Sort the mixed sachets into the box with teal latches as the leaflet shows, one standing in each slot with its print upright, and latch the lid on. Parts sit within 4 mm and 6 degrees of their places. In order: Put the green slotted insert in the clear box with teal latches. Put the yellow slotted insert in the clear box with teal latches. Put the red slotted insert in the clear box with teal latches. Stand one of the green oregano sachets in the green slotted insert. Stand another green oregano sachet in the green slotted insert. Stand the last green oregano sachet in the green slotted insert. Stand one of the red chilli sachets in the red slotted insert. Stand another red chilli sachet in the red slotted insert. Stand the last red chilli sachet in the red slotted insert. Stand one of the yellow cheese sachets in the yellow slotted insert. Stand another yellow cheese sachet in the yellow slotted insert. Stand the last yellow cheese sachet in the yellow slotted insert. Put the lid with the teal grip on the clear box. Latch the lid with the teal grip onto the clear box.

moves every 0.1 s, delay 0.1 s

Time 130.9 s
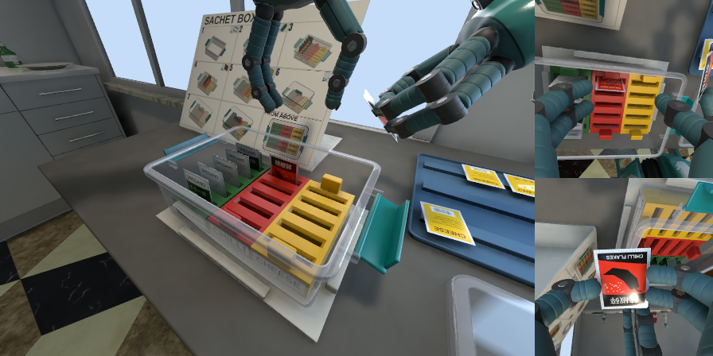C535 R532518311437573527461500408039t500471629i512527630m488527630e617456241 L508514316509600499586492450062t500540645i512461647m488461647e429457305 E515535

Re499497501 L483509500514504525500
R500500500 L486509500512503521500
L489510501509502516500
L493515501505501509500
L498516500
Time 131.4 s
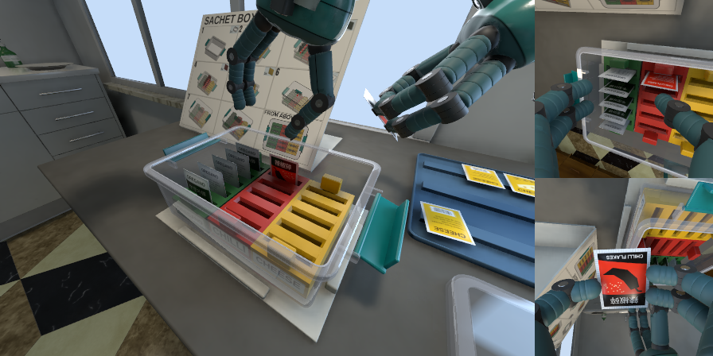C535 R532518311437573527461500408039t500471629i512527630m488527630e617455242 L499519317469593521577538448062t500540645i512461647m488461647e443451304 E515535

L500513500
L500509500
L500506500
L500505500
hold
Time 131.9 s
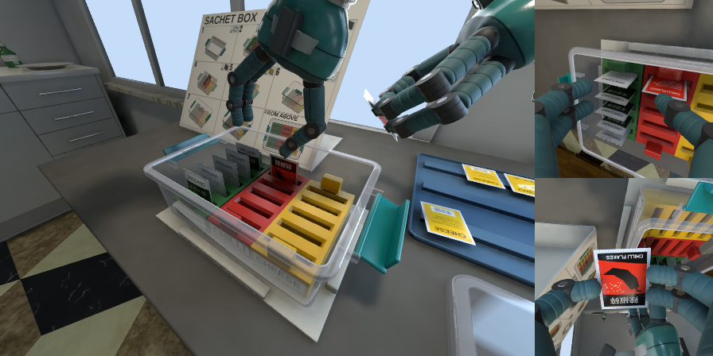C535 R532518311437573527461500408039t500471629i512527630m488527630e617455242 L498525317467591523575540448062t500540645i512461647m488461647e445454305 E515535

hold
L500501501500500501500
L501501503t500501501
L502501503t500502501
L501501503
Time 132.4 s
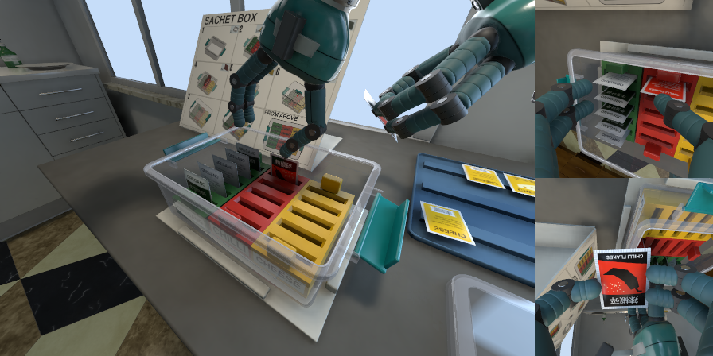C535 R532518311437573527461500408039t500471629i512527630m488527630e617455242 L499526317466591523575541448061t500539645i512461647m488461647e446454305 E515535

L501502503
L501502503
L501502502
L500501501t500503500
L500499500
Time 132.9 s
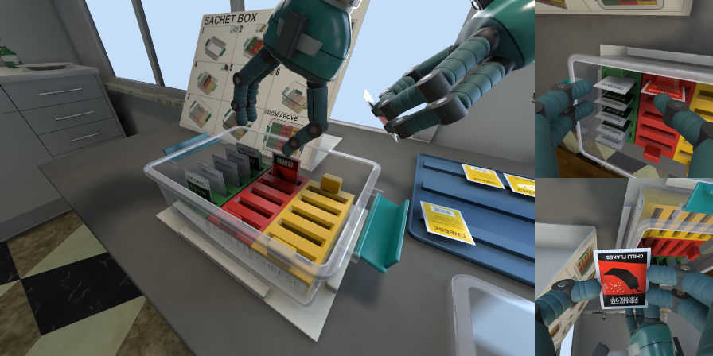C535 R532518311437573527461500408039t500471629i512527630m488527630e617455242 L500525318466591523575540448061t500539646i512461647m488461647e446454305 E515535

L500497500
L500494500
L500490500t500496500i500504500m500504500
L501484500499500498500t500488500i500512500m500512500
L503480500498500496500t500488500i500512500m500512500
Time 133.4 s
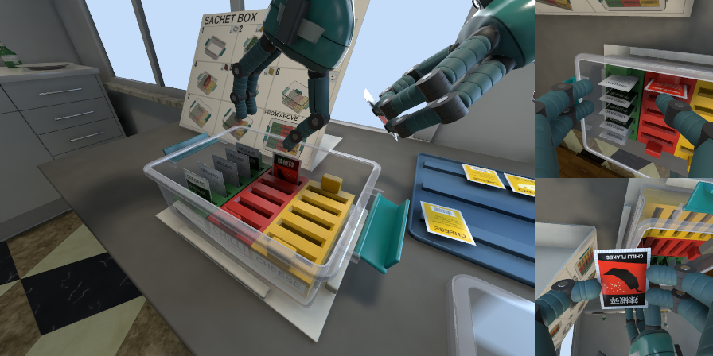C535 R532518311437573527461500408039t500471629i512527630m488527630e617455242 L499522318466591523575541448060t500540646i512463647m488463647e446453305 E515535

L506483500495499490500t500488500i500512500m500512500
L511489499491497484500t500488500i500513500m500512500
L513492499487496479500t500488500i500512500m500512500
L516492499486496476500t500498500i500502500m500501500
L517493498486496475500t500495499i500504499m500504499
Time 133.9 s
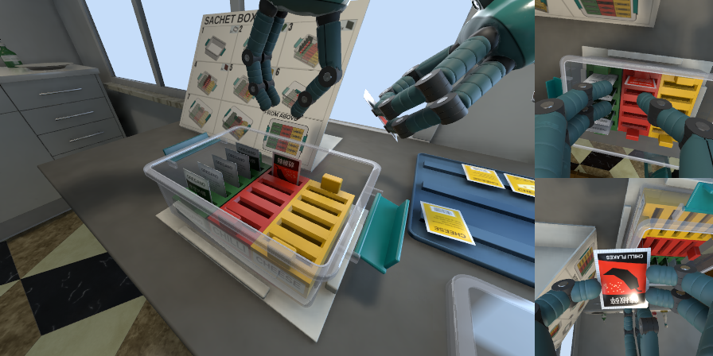C535 R532518311437573527461500408039t500471629i512527630m488527630e617455242 L504515318487599510584516448025t500522646i512480647m488480647e438452305 E515535

L516493498486496474500t500497500i500501500m500501500
L516493498486496474500t500495499i500504499m500504499
L516493498485496474500t500494498i500506499m500506499
L517494497485496475500t500499500i500501500m500501500
L516494498487496476500t500497500i500502500m500502500
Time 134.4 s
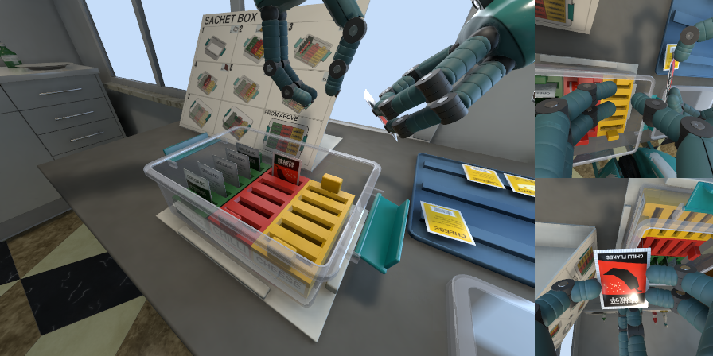C535 R532518311437573527461500408039t500471629i512527630m488527630e617455242 L515511316538591483581458458013t500515644i512486646m488486646e423463304 E515535

L514495498489496479500t500501502i500500501m500500501
L511496498490497483500t500499500i500502500m500502500
L506498499494498490500t500501500i500499500m500500501
Li500499500
Li500499500m500499500
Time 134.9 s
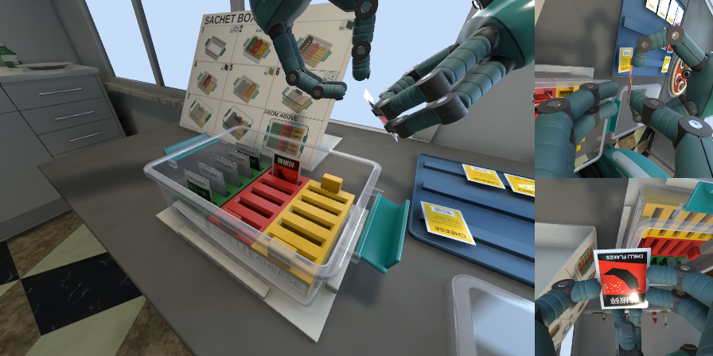C535 R532518311437573527461500408039t500471629i512527630m488527630e617455242 L522508315564572473566431471012t500515645i512486646m488486647e416475302 E515535

hold
L501501500
L502500500499500497500
L503499499498500495500
L502499499498499497500
hold
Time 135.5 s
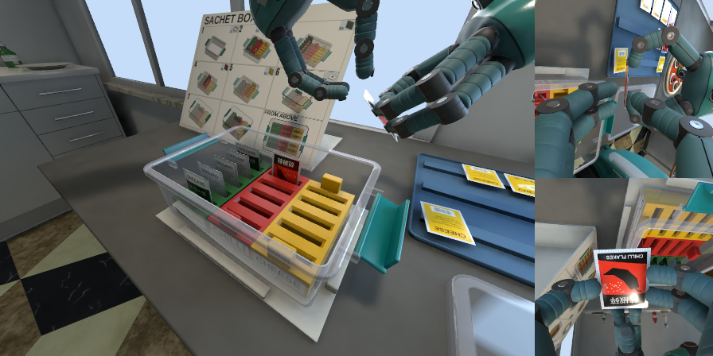C535 R532518311437573527461500408039t500471629i512527630m488527630e617455242 L523508315566569472564428472013t500515645i512486646m488486647e415477302 E515535

hold
hold
L504504499500502500500
L508507497
L509508497499502500500
L507507498499502500500
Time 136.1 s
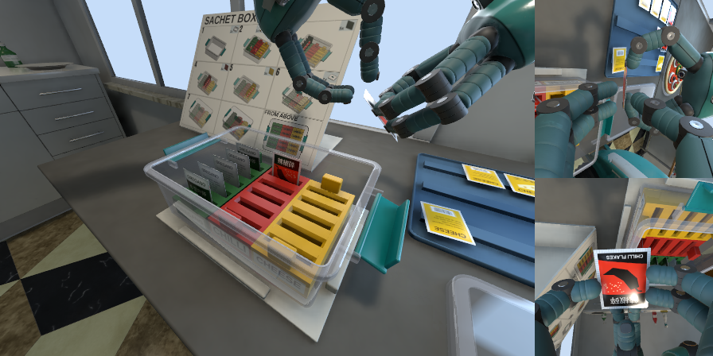C535 R532518311437573527461500408039t500471629i512527630m488527630e617455242 L525509314567569471563427472013t500515645i512486646m488486647e417478302 E515535

L505505498
L503503498t500497500i500504500m500504500
L502501500t500496500i500505500m500505500
Lt500496500m500505500
Lt500496500i500505500m500505500
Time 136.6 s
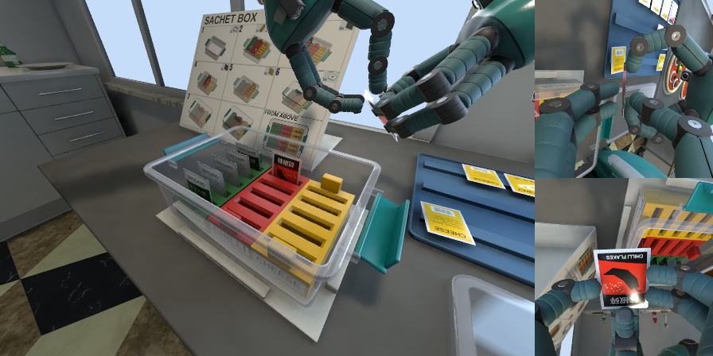C535 R532518311437573527461500408039t500471629i512527630m488527630e617455242 L527512313566568469562427472008t500513645i512488647m488488647e420479303 E515535

Lt500496500i500505500m500505500
Lt500496500i500505500m500505500
Lt500498501i500500499m500501500
Lt500498498i500503498m500503498
Rt500503500i500498500m500498500 Lt500494496i500505497m500505497
R500499500t500501500i500500501m500500501 L500499500t500492495i500508497m500508496
R500499500500499500500t500498501i500503501m500503501 Lt500492497m500507497
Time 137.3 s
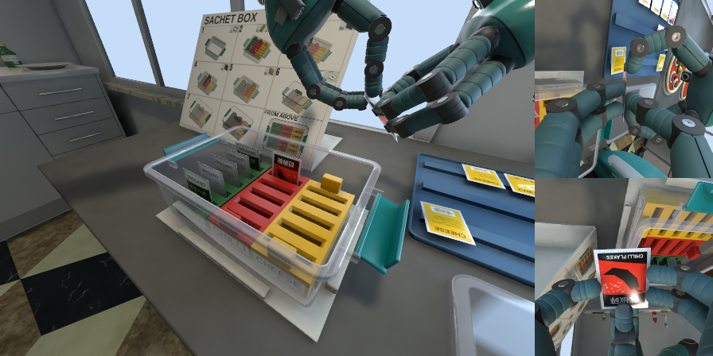C535 R532518311437573527461500408039t500471629i512527630m488527630e617455241 L527512313566568469562427472000t500509645i512493646m488493646e420479303 E515535

Rt500495502i500506502m500506502 Lt500493497i500506498
Rt500494502m500506502
Ri500504501m500504501
hold
hold
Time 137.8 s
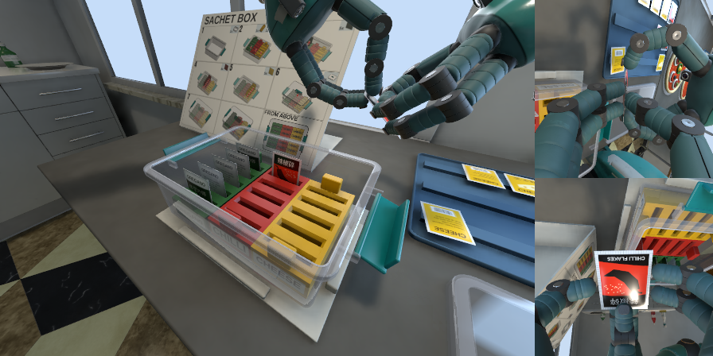C535 R532518311437573526461500408051t500465631i512533632m488533632e617455242 L527511313566568469562427472000t500508645i512493646m488493646e420479303 E515535

R500499500 L500499500
hold
R501497500
R505493498 L498500499500497501500
R512489495499502500500t500502499 L496500498499494504500
R519493493497507499500t500503499i500498500m500498500 L493499497498490507500
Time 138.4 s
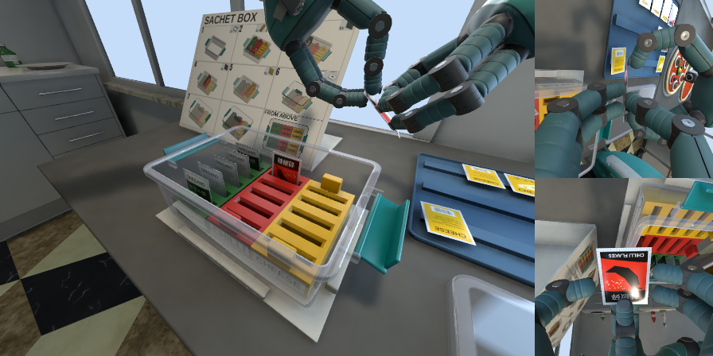C535 R534515310437573526461500408051t500465631i512533632m488533632e618454241 L526511313566569471564428474000t500508645i512493646m488493646e419479303 E515535

R525500492494513498500t500501499i500499500m500499500 L491499497498486510500
R531508491490519497500t500502499i500498499m500498499 L487499497497480514500
R535512490488524497500t500503499i500497499m500497499 L485499496495476518500
R538515489487526497500t500505499i500496499m500496499 L484498495494473519500
R539516489487527496500t500504499 L483498495495472520500
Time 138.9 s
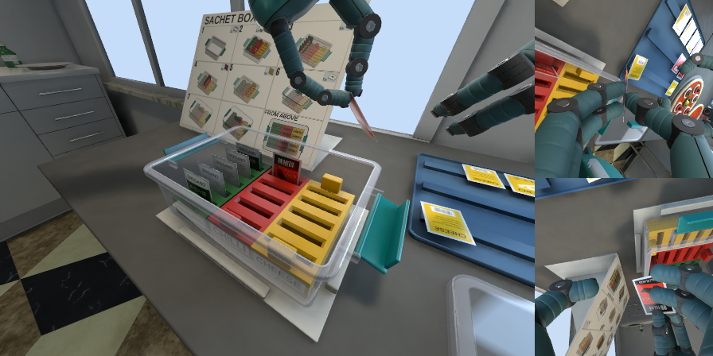C535 R550518306450580533434489426044t500469630i512531631m488531632e622448231 L520511312555583486584445504000t500508645i512493646m488493646e415468303 E515535

R540516490486527496500t500497500i500501499m500501499 L483499496495472521500e510468501
R539515491486527496500 L483499496494472520500
R539516490486528496500e501492493 L484500496494471520500
R539516490487528496500e500493495 L483500496495471520500
R539515490487527496500 L484500496495473520500
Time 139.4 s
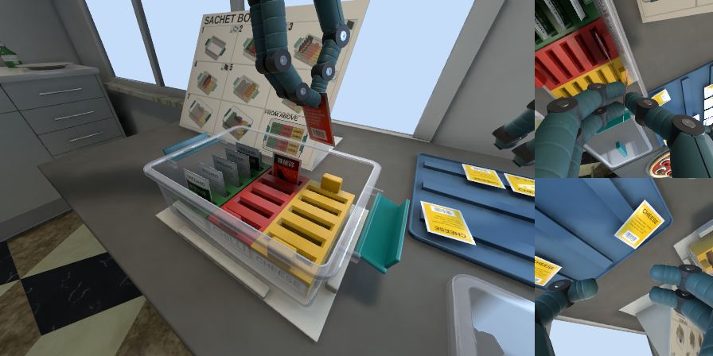C535 R572527300473591531406481472046t500468630i512531631m488531631e624443225 L510511309524597498582480553000t500508645i512493646m488494646e420453303 E515535

R539514490486527496500 L485500497495475518500
R539516490486527496500 L488504497496479515500
R538516490487527496500 L490507498497484512500
R537515491487527496500 L494515499498491507500
R536514492487525496500 L497522500499496503500
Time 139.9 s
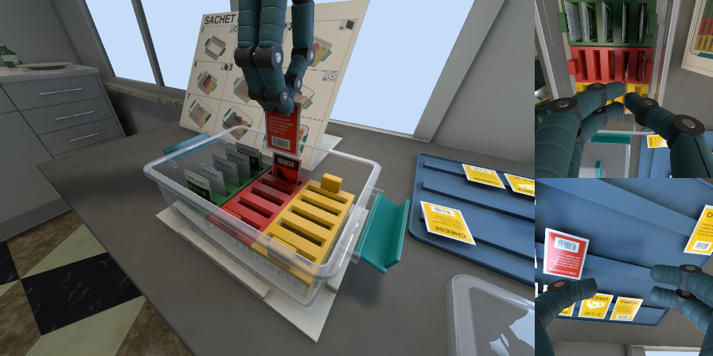C535 R591534295490598518403487520047t500467630i512531630m488531631e624443224 L503512308499600496560504580000t500508645i512493646m488494646e429448304 E515535

R530512493489521496500 L499524500
R525510494491517497500 L500519500
R518507496494512498500e497500507 L500511499
R511505498497508499500 L500504499
R505502500499504499500
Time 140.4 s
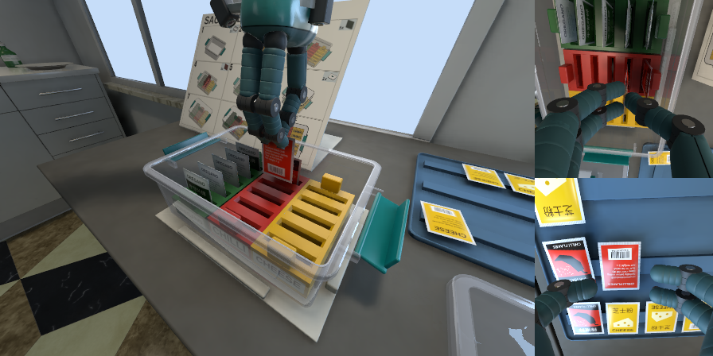C535 R607540291499600501417499556047t500467630i512531630m488531631e623445228 L502522308497600495557506582000t500508645i512493646m488494646e430453305 E515535

hold
R500500500
hold
R500501500 L500501500
R500507500 L500505500500501500500
R500515500 L500510500501502500500
R500517500 L500512501
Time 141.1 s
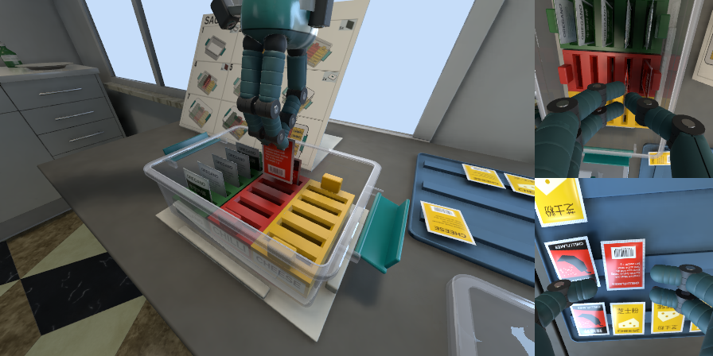C535 R608542291500600500418500558047t500467630i512531630m488531631e623445229 L502523308497600495557506582000t500508645i512493646m488494646e430453305 E515535

R499515500 L500512500500501500500
R499512500 L500512500
R500510500 L499513499
R500506500 L499512499
R500504500t500503500i500496500m500496500 L499510499t500494497i500505498m500504498
